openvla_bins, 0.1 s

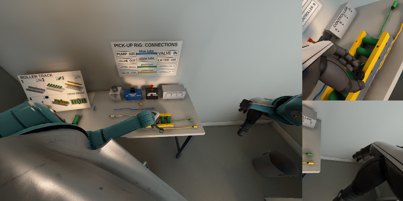R 336 73 371, 0 68 73, 57 -60 56, 96, tips 15 -12 123, 21 106 124, 4 106 125. L 22 151 669, -1 68 73, -37 68 -63, 34, tips 15 -22 125, 24 -71 126, 6 -70 125. Base. Head 35 47. Camera 668, 0 -68 -73

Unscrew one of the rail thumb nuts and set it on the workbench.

128 128 128 128 128 128 255 128 128 128 128 128 128 128 128 128 128 129 128 128 157 159 89 128 127 128 128 128 128 128 128 128 128 128 128 128 128
